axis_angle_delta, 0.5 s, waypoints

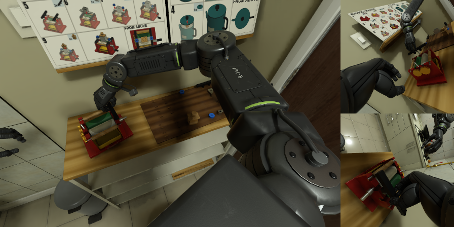R 592 -107 156, 36 -14 -92, -1 99 -15, 12, tips 13 26 105, 18 51 106, 3 51 105, -11 46 102, -24 46 92. L 568 184 199, 23 -39 -89, -45 77 -45, 20, tips 12 -23 104, 18 -56 105, 3 -55 105, -10 -56 102, -23 -58 92. Base. Head -38 50. Camera 115 -47 603, 51 -40 -76, -62 -79 0

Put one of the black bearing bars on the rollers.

right position: -0.1 0.1 -0.9; rotation: 0.94 0.04 0.34 4.5; gripper: 0.0; thumb: 0.1 1.3 -0.4; index: -0.1 -0.9 -0.3; middle: 0.0 -0.2 -0.1; ring: 0.1 -0.2 -0.1
left position: 0.0 0.0 0.0; gripper: 2.0; thumb: 0.0 0.0 0.0; index: 0.0 0.0 0.0; middle: 0.0 0.0 0.0; ring: 0.0 -0.1 0.0; little: 0.0 -0.1 0.0
base: 0.0 0.0 0.0
head: 0.1 0.0
